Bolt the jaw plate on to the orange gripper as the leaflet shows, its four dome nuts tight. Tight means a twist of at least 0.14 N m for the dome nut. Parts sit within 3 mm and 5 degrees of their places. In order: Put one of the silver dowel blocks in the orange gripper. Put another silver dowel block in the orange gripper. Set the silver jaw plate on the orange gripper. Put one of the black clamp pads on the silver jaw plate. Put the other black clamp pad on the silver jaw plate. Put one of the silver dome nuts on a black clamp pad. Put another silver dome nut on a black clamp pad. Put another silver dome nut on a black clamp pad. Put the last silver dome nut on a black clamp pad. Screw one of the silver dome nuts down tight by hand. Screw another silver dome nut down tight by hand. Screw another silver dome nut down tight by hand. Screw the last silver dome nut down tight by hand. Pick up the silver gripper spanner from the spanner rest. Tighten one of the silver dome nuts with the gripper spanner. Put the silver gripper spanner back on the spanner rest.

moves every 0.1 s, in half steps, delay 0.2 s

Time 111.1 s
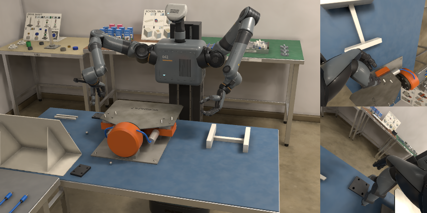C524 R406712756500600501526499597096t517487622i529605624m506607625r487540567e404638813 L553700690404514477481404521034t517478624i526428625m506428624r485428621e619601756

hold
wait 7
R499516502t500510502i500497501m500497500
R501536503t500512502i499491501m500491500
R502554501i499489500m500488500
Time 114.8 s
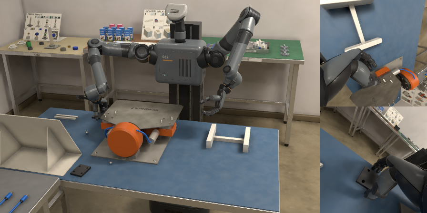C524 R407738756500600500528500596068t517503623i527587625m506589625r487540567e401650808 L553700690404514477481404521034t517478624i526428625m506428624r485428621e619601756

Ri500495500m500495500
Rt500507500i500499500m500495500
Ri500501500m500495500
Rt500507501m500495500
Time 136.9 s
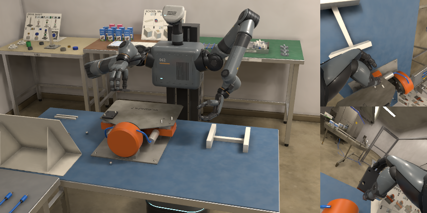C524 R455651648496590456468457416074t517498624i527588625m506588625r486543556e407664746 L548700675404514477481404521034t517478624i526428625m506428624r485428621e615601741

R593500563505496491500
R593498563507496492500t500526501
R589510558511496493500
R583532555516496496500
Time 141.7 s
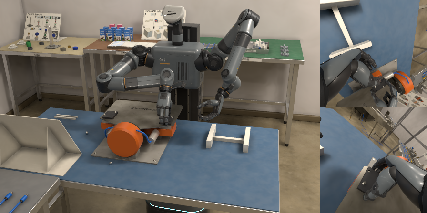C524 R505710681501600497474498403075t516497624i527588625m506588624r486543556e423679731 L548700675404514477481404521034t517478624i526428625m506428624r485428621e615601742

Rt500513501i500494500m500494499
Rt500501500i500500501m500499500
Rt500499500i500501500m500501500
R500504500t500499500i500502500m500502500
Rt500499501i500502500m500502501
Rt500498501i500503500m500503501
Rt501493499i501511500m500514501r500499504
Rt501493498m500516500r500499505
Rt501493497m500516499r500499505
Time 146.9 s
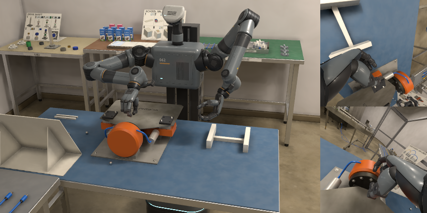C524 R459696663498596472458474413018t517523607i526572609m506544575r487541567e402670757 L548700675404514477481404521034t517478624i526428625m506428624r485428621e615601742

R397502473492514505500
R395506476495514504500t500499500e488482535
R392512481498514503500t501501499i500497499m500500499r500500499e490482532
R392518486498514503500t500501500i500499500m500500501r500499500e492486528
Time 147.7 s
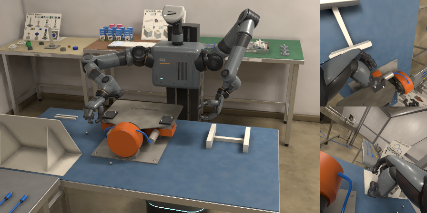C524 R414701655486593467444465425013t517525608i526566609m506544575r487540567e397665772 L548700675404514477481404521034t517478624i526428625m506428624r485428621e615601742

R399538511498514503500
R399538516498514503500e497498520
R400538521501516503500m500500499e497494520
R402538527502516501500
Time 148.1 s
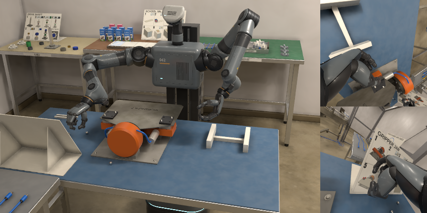C524 R391709656482593468437464431013t517526607i526567609m506544575r487540567e396666777 L548700675404514477481404521034t517478624i526428625m506428624r485428621e615601742

R403538532503514499500
R401534536505514499500
R403536540508516495500
R407536542510516495500
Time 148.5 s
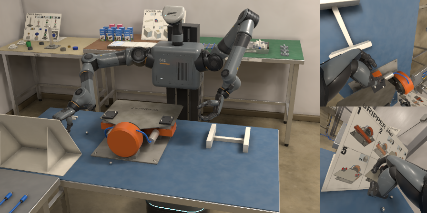C524 R370717663478593472430465438013t517526607i526567609m506544575r487540567e396666781 L548700675404514477481404521034t517478624i526428625m506428624r485428621e614601742

R407536544513514489500
R405536548516514486500e500492493
R407534549517514484500
R410532548520514482500
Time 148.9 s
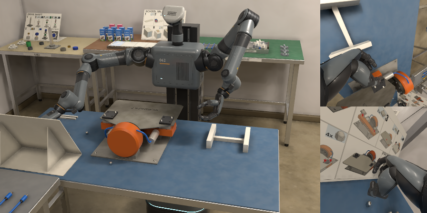C524 R350725672483597482421475443013t517526607i526567609m506544575r487540567e396666782 L548700675404514477481404521034t517478624i526428625m506428624r485428621e614601742

R423530542519512481500
R438528533515510483500
R461524521512508488500
R481520512509504494500
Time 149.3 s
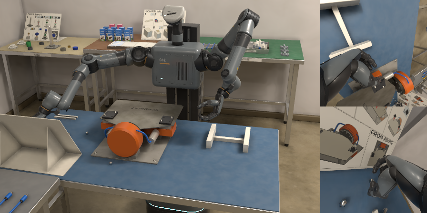C524 R332732682495600495414494449013t517526607i526567609m506544575r487540567e396666777 L548700675404514477481404521034t517478624i526428625m506428624r485428621e614601742

R493510503504502498500
hold
R500498500
hold
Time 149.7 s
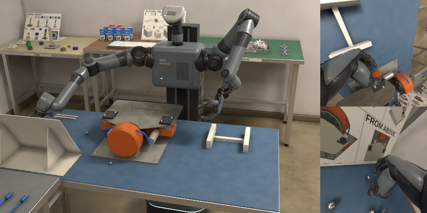C524 R328736685501600500413501451013t517526607i526567609m506544575r487540567e397669772 L548700675404514477481404521034t517478624i526428625m506428624r485428621e614601742

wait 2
R502506497
R502514492499500502500
R503522490
R502528492
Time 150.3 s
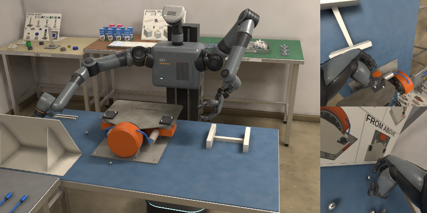C524 R329737684500600500413500451013t517526607i526567609m506544575r487540567e397669772 L548700675404514477481404521034t517478624i526428625m506428624r485428621e614601742

R500522496
R500514500
R502510501i500501501
hold
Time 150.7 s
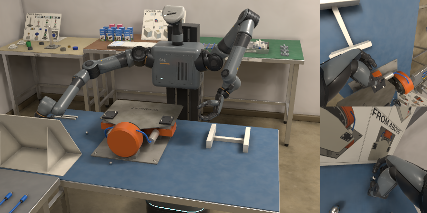C524 R329741683500600500413499451013t517526607i526566608m506544575r487540567e398672770 L548700675404514477481404521034t517478624i526428625m506428624r485428621e614601742

Rt500499501
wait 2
R502504501i500501502
R504500500
Rt500499501
R504504500i500501501
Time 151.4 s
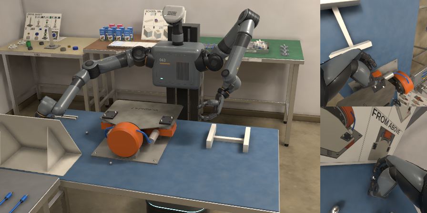C524 R329741683499600499413499451013t517526608i526567609m506544575r487540567e398672770 L548700675404514477481404521034t517478624i526428625m506428624r485428621e614601742

R502506501
Rt500500499
hold
hold
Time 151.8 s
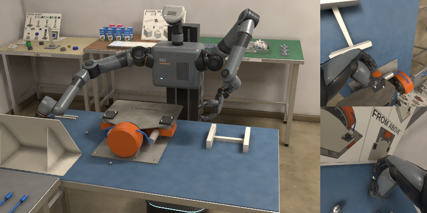C524 R329741683499600499413499451014t517525608i526567609m506544575r487540567e398672770 L548700675404514477481404521034t517478624i526428625m506428624r485428621e614601742

Ri500501500
hold
hold
Rt500505500i500495500
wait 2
Ri500496500
Ri500496500
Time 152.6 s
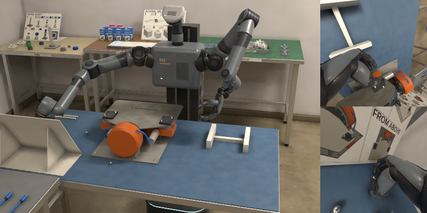C524 R329741683499600499413499451009t517529607i526564608m506544575r487540567e398672770 L548700675404514477481404521034t517478624i526428625m506428624r485428621e614601742

Rt500501500i500496500
Rt500502501i500496501
Rt500503501i500496501
Rt500504500i500496500
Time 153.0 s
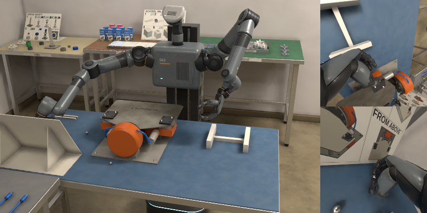C524 R329741683499600500413499451004t517531607i525559608m506544575r487540567e398672770 L548700675404514477481404521034t517478624i526428625m506428624r485428621e614601742

Rt500501499i500499499r500500499
Rt501503498i500497498m500500498r500500498
Rt501505498i500495497m500500497r500500497
Rt501505498m500500497r500500497
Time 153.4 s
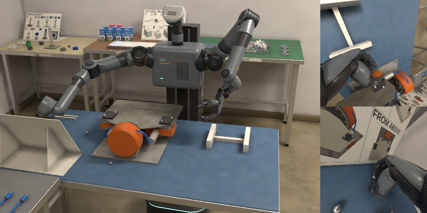C524 R329741683499600500413499451002t517532608i525557609m506544575r487540567e398672770 L548700675404514477481404521034t517478624i526428625m506428624r485428621e614601742

Rt501506498i500494497m500500497r500500497
Rm500500497r500500497
Rm500500497r500500497
Rm500500497r500500497
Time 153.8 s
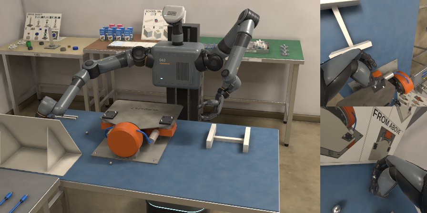C524 R329741683499600500413499451001t517533607i525557608m506544571r487540563e398672770 L548700675404514477481404521034t517478624i526428625m506428624r485428621e614601742

R502498501
R502492501m500500497r500501497
R505482499498496503500
R516472496493490508500
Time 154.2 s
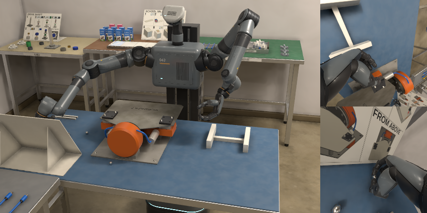C524 R329741683500600500413499451001t517533607i525557608m506544567r487540560e398672770 L548700675404514477481404521034t517478624i526428625m506428624r485428621e614601742

R532470494490484513500m500501498r500501499
R547474489487476518500
R558478486486472519500e494474552
R563480485486470519500e495478544
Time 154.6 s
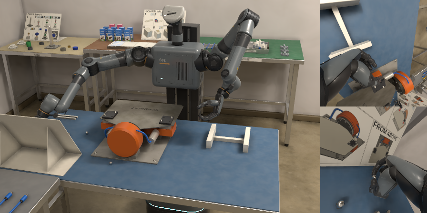C524 R333736682494600496416493446001t517533607i525557608m506544565r487542557e397669776 L548700675404514477481404521034t517478624i526428625m506428624r485428621e614601742

R569478483487468518500e496482537
R570478482487468518500
R571476483490468517500
R573476484492466516500
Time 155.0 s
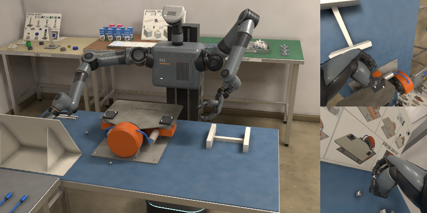C524 R346731678481597484432475431001t517533607i525557608m506545564r487542557e396664786 L548701675404514477481404521034t517478624i526428625m506428624r485428621e614601742

R576472483492464516500
R576472483495464516500
R579472482497464512500
R579472482500464512500
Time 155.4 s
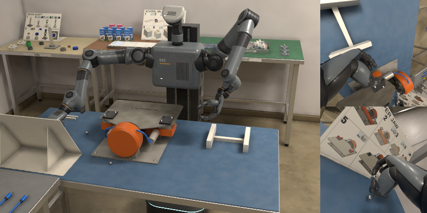C524 R361725674473592472456462419001t517533607i525557608m506545564r487542557e396662792 L548700675404514477481404521034t517478624i526428625m506428624r485428621e614601742

R580470483503462511500
R584470485504462509500
R584468488505462508500
R584468488508462507500
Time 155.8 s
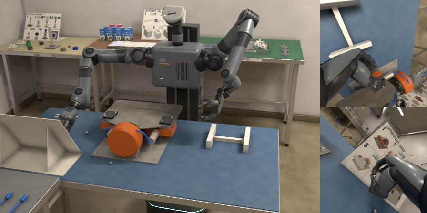C524 R378719670472589465483459410001t517533607i525557608m506545564r487542557e396659794 L548700675404514477481404521034t517478624i526428625m506428624r485428621e614601742

R583468490508464507500
R587468492508462507500
R586468496508462507500
R585468498508462507500
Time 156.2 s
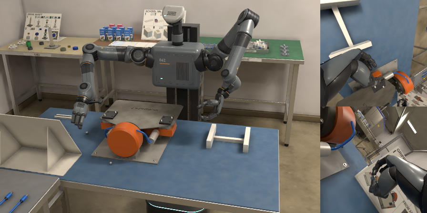C524 R397712667477589461511463408001t517533607i525557608m506545564r487542557e396653793 L548700675404514477481404521034t517478624i526428625m506428624r485428621e614601742

R586470501508462507500
R589468500506462506500e504468482
R591472504506462506500
R592476507505462508500
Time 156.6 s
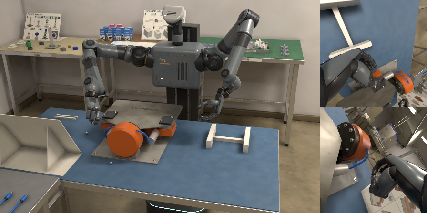C524 R416705666483590460539469413001t517533607i525557608m506545564r487542557e397646790 L548700675404514477481404521034t517478624i526428625m506428624r485428621e614601742

R594484508505462508500
R594490508508462507500
R594496510511462505500
R593498512512462503500
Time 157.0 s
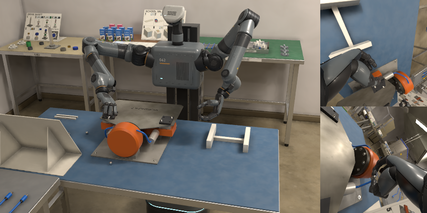C524 R436700667489591459563475426001t517533607i525557608m506545564r487542557e397642786 L548700675404514477481404521034t517478624i526428625m506428624r485428621e615601742

R592498514514462504500
R588498514517464503500
R586496512518466501500e513500433
R585498514520466503500e516498430
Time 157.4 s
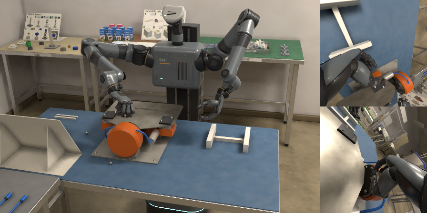C524 R456700669496594465582483445001t517533607i525557608m506545564r487542557e398642776 L548700675404514477481404521034t517478624i526428625m506428624r485428621e614601742

R585500514518466504500
R585504514518466504500
R582506515521468504500
R579512516521468504500
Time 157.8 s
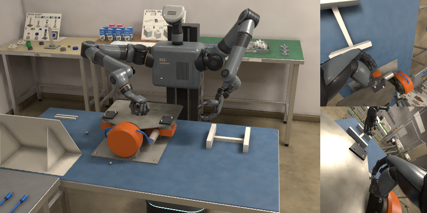C524 R475700672501597477594491466001t517533607i525557608m506545564r487542557e401642761 L548700675404514477481404521034t517478624i526428625m506428624r485428621e615601741

R572516513518470504500e539514428
R559520510516474505500e541510436
R544520508514482504500
R525522506509488501500
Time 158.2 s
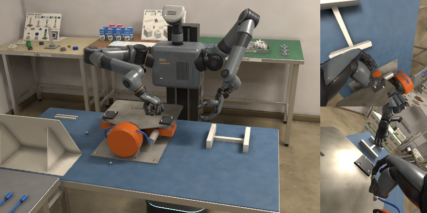C524 R492703676501600492599498488001t517533607i525557608m506545564r487542557e408645745 L548700675404514477481404521034t517478624i526428625m506428624r485428621e615601741

R510518503504494500500
hold
hold
hold
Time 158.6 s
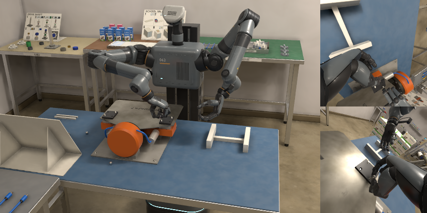C524 R498707677500600500600500498001t517533607i525557608m506545564r487542557e413647737 L548700675404514477481404521034t517478624i526428625m506428624r485428621e615601742

hold
hold
R503504499
R507508500
R509508501
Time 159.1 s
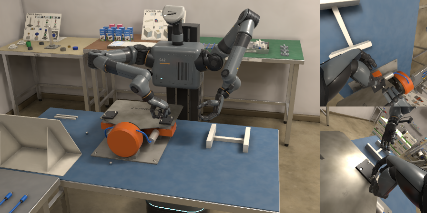C524 R498708677500600500600500498001t517533607i525557608m506545564r487542557e413648737 L548700675404514477481404521034t517478624i526428625m506428624r485428621e615601742

R509508501
R504506500
R501504498
R501504498
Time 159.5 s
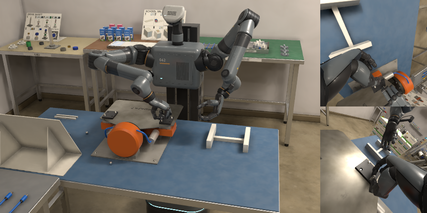C524 R500709677500600500600500498001t517533607i525557608m506545564r487542557e414648736 L548700675404514477481404521034t517478624i526428625m506428624r485428621e615601742

R503504502
hold
R501502505
R500504504
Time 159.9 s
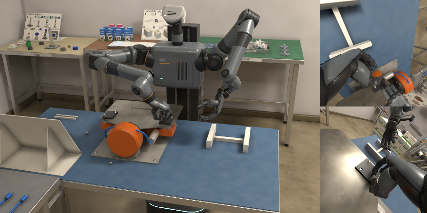C524 R500710677500600500600500498001t517533606i525556608m506545564r487542557e414649736 L548700675404514477481404521034t517478624i526428625m506428624r485428621e615601742

R498504503
hold
R500502500
R502506501
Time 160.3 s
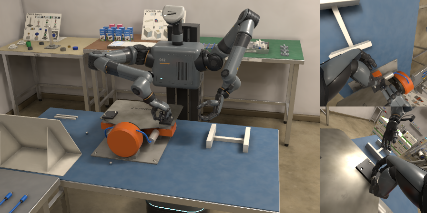C524 R500710677500600500600500498002t516532607i525556608m506545564r487542557e414649736 L548700675404514477481404521034t517478624i526428625m506428624r485428621e615601742

R503508502
R503508502
hold
hold
